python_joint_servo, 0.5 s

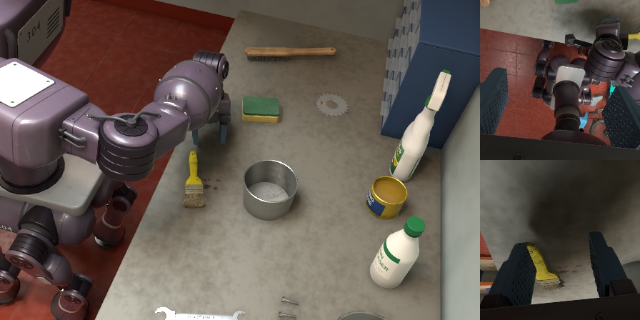R joints 94 31 -83 98 -104 97 -24, 575 -7 38, 13 -32 -94, 93 37 0, 54. L joints 104 58 -50 96 -74 115 -113, 594 152 379, 0 0 -100, 0 -100 0, 94. Torso joints 205. Camera 786 -843 959, -10 65 -76, 96 25 9
right.servo_j([1.641, 0.546, -1.454, 1.711, -1.822, 1.700, -0.427])
right.gripper.move(0.054)
left.servo_j([1.815, 1.008, -0.880, 1.677, -1.296, 2.010, -1.971])
left.gripper.move(0.094)
torso.move(0.205)

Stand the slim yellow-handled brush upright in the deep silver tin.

right.servo_j([1.596, 0.747, -1.446, 1.874, -1.816, 1.692, -0.384])
left.servo_j([1.814, 1.010, -0.879, 1.677, -1.296, 2.010, -1.973])
